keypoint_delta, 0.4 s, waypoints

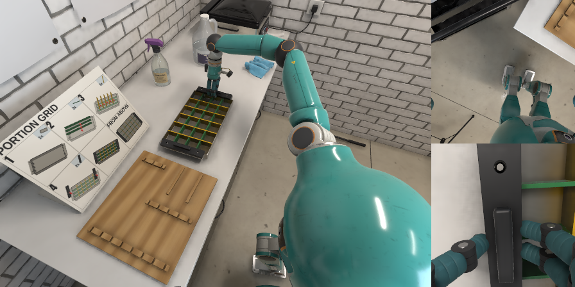R 7 685 855, 0 100 -3, -34 -3 -94, 26, tips 0 -21 145, 12 22 146, -12 22 146. L -41 375 -48, 0 100 0, -9 0 100, 126, tips 0 75 145, 12 -74 147, -12 -74 147. Base. Camera 730, 2 79 62, 100 -2 0

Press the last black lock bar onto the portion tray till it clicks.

R500496500501499504497499495t500497500i500503500m500503500 L500500500 B500500500
